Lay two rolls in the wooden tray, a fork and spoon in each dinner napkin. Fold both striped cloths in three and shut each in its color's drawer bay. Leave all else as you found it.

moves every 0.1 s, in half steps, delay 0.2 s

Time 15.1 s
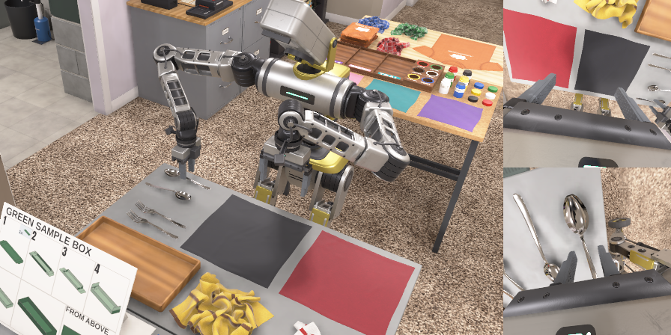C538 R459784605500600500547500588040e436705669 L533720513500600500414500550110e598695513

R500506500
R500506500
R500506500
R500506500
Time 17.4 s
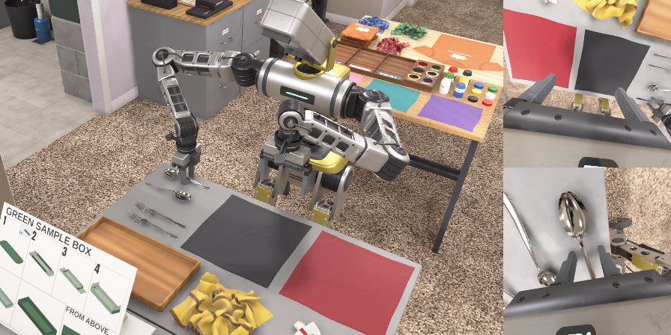C538 R459790605500600500547500588040e436707668 L533720513500600500414500550110e598695513

R501504502
R500504500
R500500500
hold
hold
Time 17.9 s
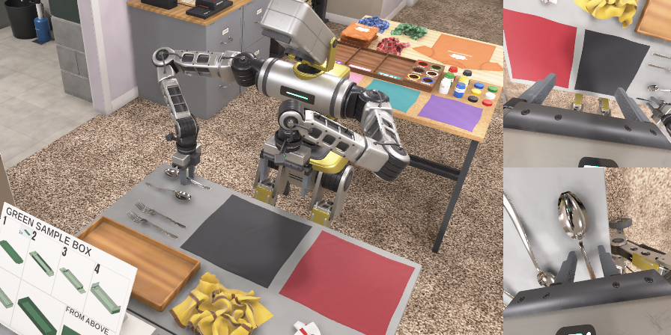C538 R459790605500600500547500588040e436707668 L533720513500600500414500550110e598695513

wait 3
R500500500500500500495
R500498500500500500484
hold
R500498497500498500494
R500498497
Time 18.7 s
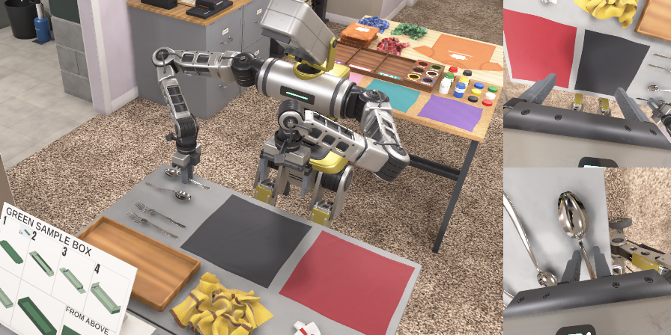C538 R459790605500600500547500588024e436707668 L533720513500600500414500550110e598695513

hold
hold
R500498500500500500482
hold
hold
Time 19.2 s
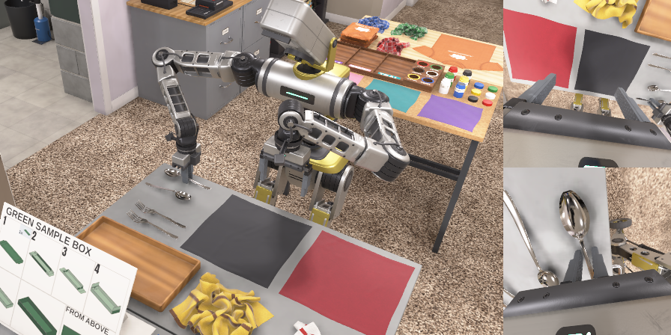C538 R459789605500600500546500589007e436707667 L533720513500600500414500550110e598695513

hold
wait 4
R500484500
R503466498
R511452489
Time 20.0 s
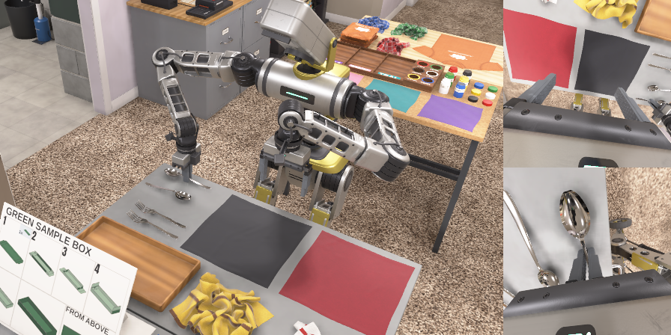C538 R459788605500600500546500589006e436706668 L533720513500600500414500550110e598695513

R521444475
R526450459
R531464445
R532474437
